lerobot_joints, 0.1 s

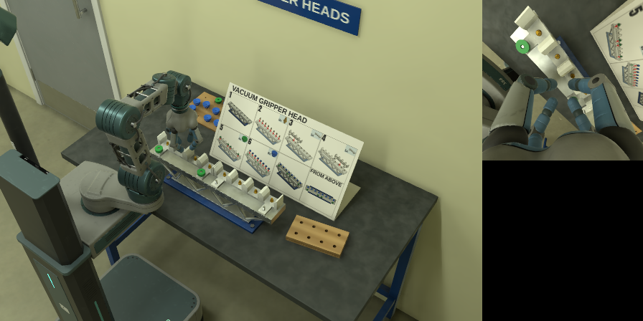R joints 69 -78 -17 128 0 68 92, 355 -121 211, 0 0 -100, 11 -99 0, 35, tips 0 -27 158, 27 0 157, 0 27 157, -27 0 157. Torso joints 591. Base. Camera -648 -1170 1579, 55 44 -71, 60 -80 -3
{"j1.pos": 69.4, "j2.pos": -77.9, "j3.pos": -16.6, "j4.pos": 128.1, "j5.pos": 0.3, "j6.pos": 68.4, "j7.pos": 91.8, "grip.pos": 22, "thumb_x.pos": 0.0, "thumb_y.pos": -26.9, "thumb_z.pos": 157.6, "index_x.pos": 27.2, "index_y.pos": 0.0, "index_z.pos": 157.5, "middle_x.pos": 0.0, "middle_y.pos": 27.1, "middle_z.pos": 157.3, "ring_x.pos": -26.9, "ring_y.pos": 0.0, "ring_z.pos": 157.5, "t1.pos": 591.2, "forward.pos": 0.0, "left.pos": 0.0, "turn_left.pos": 0.0}

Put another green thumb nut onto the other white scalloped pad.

{"j1.pos": 65.6, "j2.pos": -80.2, "j3.pos": -16.5, "j4.pos": 126.6, "j5.pos": 0.4, "j6.pos": 69.7, "j7.pos": 88.2, "grip.pos": 22, "thumb_x.pos": 0.0, "thumb_y.pos": -26.7, "thumb_z.pos": 157.2, "index_x.pos": 27.6, "index_y.pos": 0.0, "index_z.pos": 157.6, "middle_x.pos": 0.0, "middle_y.pos": 27.1, "middle_z.pos": 157.2, "ring_x.pos": -27.2, "ring_y.pos": 0.0, "ring_z.pos": 157.1, "t1.pos": 591.2, "forward.pos": 0.1, "left.pos": 0.0, "turn_left.pos": 0.0}
